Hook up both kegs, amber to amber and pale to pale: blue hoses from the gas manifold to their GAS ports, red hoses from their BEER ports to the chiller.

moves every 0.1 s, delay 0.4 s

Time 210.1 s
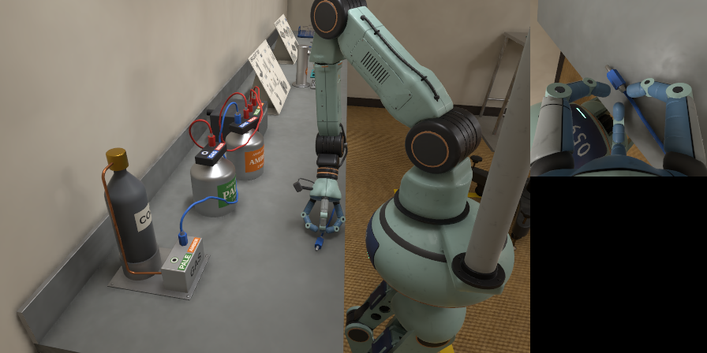C532 R537668445488576436514565574026t500479633i518511632m482511632e541535483

R500498501
hold
hold
R500504497500503500500
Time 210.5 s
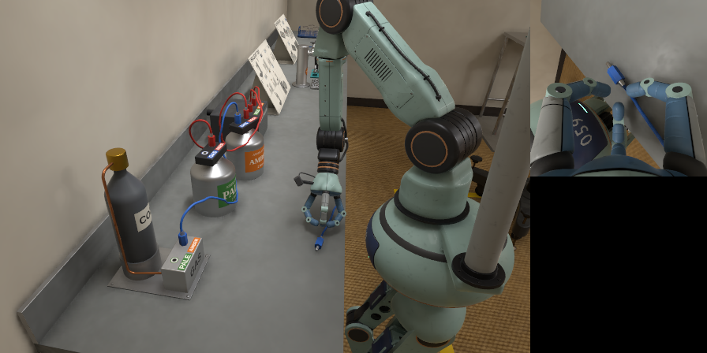C532 R538665448488576436514566574026t500479633i518510632m482510632e543532483

R499508494500506500500t500503498i496498498m504498498
R499509492500509500500t500502500i498499500m502499500
R499508492500511500500t500504498i495498497m505497497
R500509492500510500500t500499501i501501501m499500501
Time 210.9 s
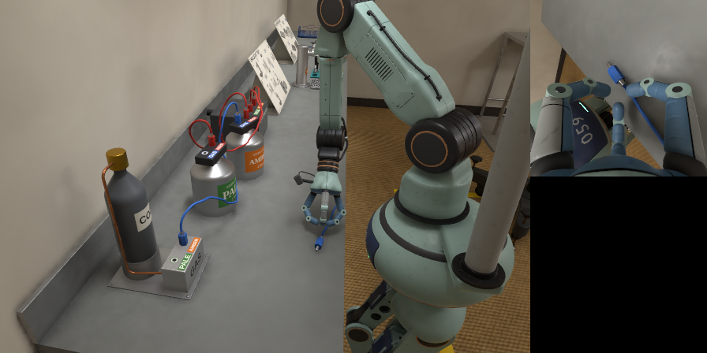C532 R538665448488576436514566574026t500479633i518510632m482510632e543532483

R500510493500507500500t500503499i495498498m505497498
R499510495t500499501i501501501m499501501
R499509496t500500501i501501502m499501502
R498506495i503501502m497502502
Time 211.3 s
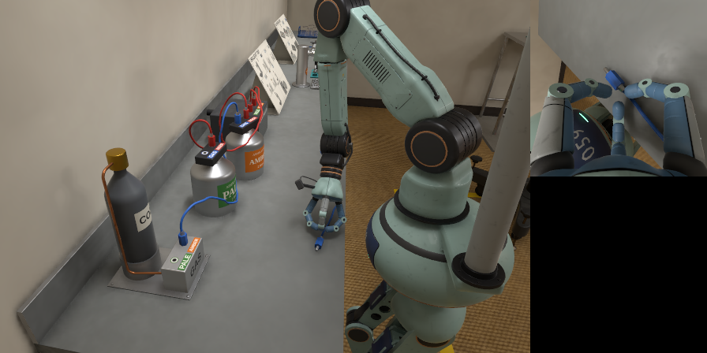C532 R537668445480575437523566572020t500481632i516509632m485509631e542536485

R497503493t500505500i497498501m503498501
R497502492500501500500t500505500
R497503493t500500501i496499501
Rt500501499i497499498m502499498
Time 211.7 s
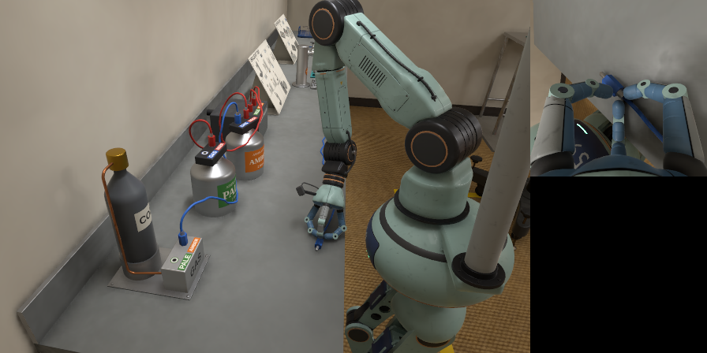C532 R536673442476575439528566570018t500482632i515508631m485508632e539541487

R499505498t500503498i495498497m504498497
R499506498i496499497
R499505498t500505498
R499501498i495499497m505499497
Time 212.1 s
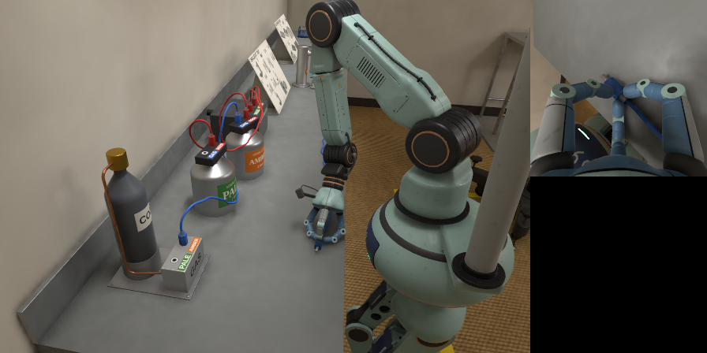C532 R536673440475575439528566570016t500483633i514507633m486507633e537541486

R499496498
R499492499t500505498i494497496m506497496
R499488500i493497495m507496495
R500484500i492496495m508496495
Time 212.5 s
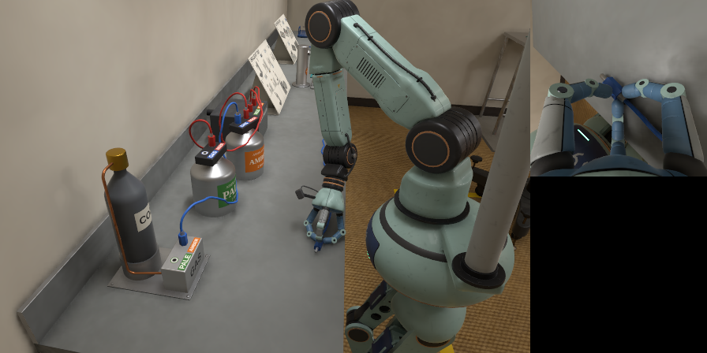C532 R536673440475576439528565570016t500482632i514506632m487506632e537541486

R500481500t500503499i491496494m508496494
R499480501t500504498m509496493
R499487501i490496493m510496493
hold
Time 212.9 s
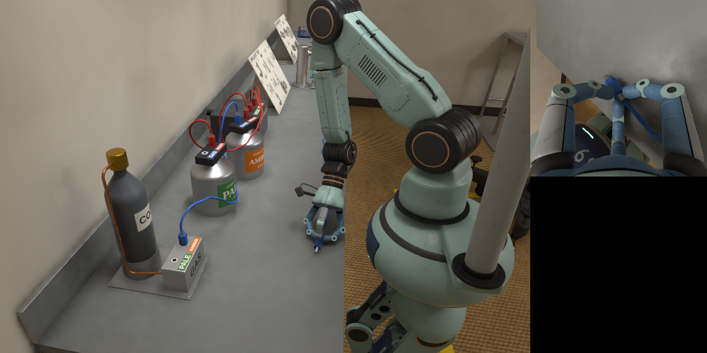C532 R535670439476575439528566570014t500485631i514507632m487507632e538538484

Ri489496493
hold
R500500500
hold
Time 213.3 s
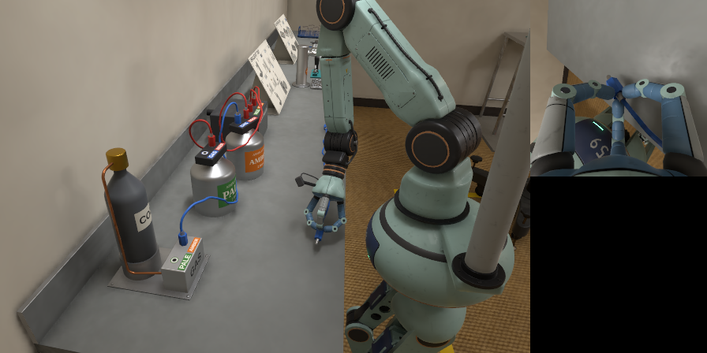C532 R535663440475576439528566570013t500485631i514507632m487507632e543530479

hold
R496491502501499501500
R492480505502497502500
R486468506504495504500
R478461507506494506500
